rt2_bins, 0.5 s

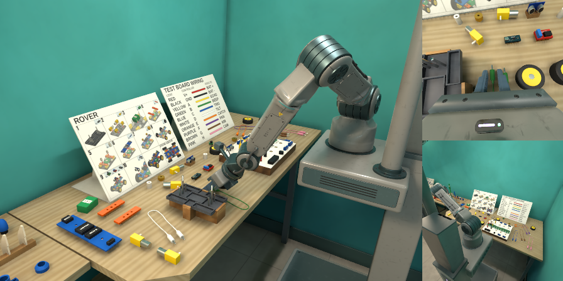R 442 312 24, 67 -6 -74, -8 -100 2, 21. Base. Camera -73 1168 609, 47 -80 -38, -85 -52 2

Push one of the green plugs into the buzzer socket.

0 128 128 119 128 128 128 207 128 128 128
